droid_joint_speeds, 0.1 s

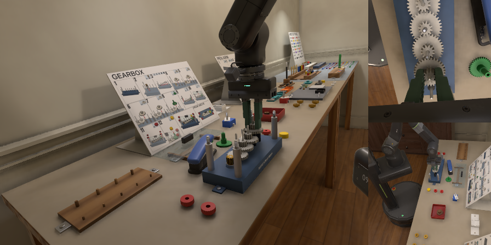R joints 33 35 109 0 37 89, 342 -262 92, 0 0 -100, 84 -54 0, 16. Torso joints 471. Base. Camera 437 336 287, 14 -95 -28, -99 -11 -12

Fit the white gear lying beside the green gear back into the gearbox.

[0.00, 0.06, 0.00, 0.00, -0.06, 0.00, 0.93, 0.000, 0.000, 0.000, 0.00]
